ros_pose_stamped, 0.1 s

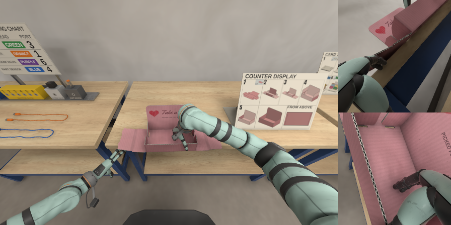R 428 -51 890, -32 -19 -93, 81 46 -37, 81, tips 14 -13 102, 17 83 106, 3 87 103. L 367 246 805, 52 -35 -78, -65 43 -63, 81, tips 13 31 89, 18 -110 90, 4 -111 91. Base. Head 0 37. Camera 140 2 1374, 72 0 -70, 0 -100 0
right_pose: {position: {x: 0.4284, y: -0.0514, z: 0.8902}, orientation: {x: -0.492, y: -0.850, z: 0.166, w: 0.092}}
right_gripper: {position: 0.0806}
right_thumb: {thumb_x: 0.0135, thumb_y: -0.0134, thumb_z: 0.1016}
right_index: {index_x: 0.0174, index_y: 0.0830, index_z: 0.1061}
right_middle: {middle_x: 0.0030, middle_y: 0.0871, middle_z: 0.1031}
left_pose: {position: {x: 0.3672, y: 0.2458, z: 0.8053}, orientation: {x: -0.445, y: 0.831, z: -0.295, w: 0.158}}
left_gripper: {position: 0.0806}
left_thumb: {thumb_x: 0.0130, thumb_y: 0.0309, thumb_z: 0.0891}
left_index: {index_x: 0.0182, index_y: -0.1101, index_z: 0.0899}
left_middle: {middle_x: 0.0036, middle_y: -0.1107, middle_z: 0.0911}
base: {forward: 0.0000, left: 0.0000, turn_left: 0.000}
head: {pan: 0.002, tilt: 0.649}

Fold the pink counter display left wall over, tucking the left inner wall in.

right_pose: {position: {x: 0.4262, y: -0.0528, z: 0.8804}, orientation: {x: -0.489, y: -0.847, z: 0.181, w: 0.104}}
right_thumb: {thumb_x: 0.0127, thumb_y: -0.0136, thumb_z: 0.1017}
right_index: {index_x: 0.0182, index_y: 0.0878, index_z: 0.1042}
right_middle: {middle_x: 0.0038, middle_y: 0.0909, middle_z: 0.1043}
left_pose: {position: {x: 0.3690, y: 0.2465, z: 0.8335}, orientation: {x: -0.421, y: 0.850, z: -0.283, w: 0.143}}
left_thumb: {thumb_x: 0.0129, thumb_y: 0.0311, thumb_z: 0.0888}
left_index: {index_x: 0.0182, index_y: -0.1100, index_z: 0.0900}
left_middle: {middle_x: 0.0034, middle_y: -0.1111, middle_z: 0.0912}
